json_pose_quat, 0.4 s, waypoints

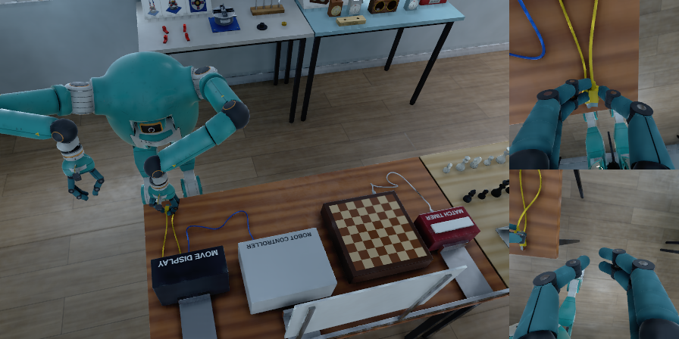R 456 -217 193, 27 1 -96, 16 -99 4, 12, tips 0 -15 145, 12 15 146, -12 14 146. L 483 6 56, 4 -2 -100, -24 -97 1, 7, tips 0 13 145, 12 -11 145, -12 -13 146. Base. Camera 1234 128 1178, -60 16 -78, 23 97 2
{"right": {"position": [0.456, -0.217, 0.193], "rotation": [0.006, 0.987, 0.084, 0.138], "gripper": 0.012, "thumb": [0.000, -0.015, 0.145], "index": [0.012, 0.015, 0.146], "middle": [-0.012, 0.014, 0.146]}, "left": {"position": [0.483, 0.006, 0.056], "rotation": [0.010, 0.993, -0.118, 0.023], "gripper": 0.007, "thumb": [0.000, 0.013, 0.145], "index": [0.012, -0.011, 0.145], "middle": [-0.012, -0.013, 0.146]}, "base": [0.000, 0.000, 0.000]}

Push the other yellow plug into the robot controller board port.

{"right": {"position": [0.452, -0.122, 0.159], "rotation": [-0.021, 0.990, 0.067, 0.126], "gripper": 0.005, "thumb": [0.000, -0.013, 0.144], "index": [0.012, 0.013, 0.146], "middle": [-0.012, 0.012, 0.146]}, "left": {"position": [0.526, 0.081, 0.097], "rotation": [-0.014, 0.929, -0.343, 0.136], "gripper": 0.000, "thumb": [0.000, -0.005, 0.136], "index": [0.012, 0.003, 0.140], "middle": [-0.012, 0.002, 0.140]}}
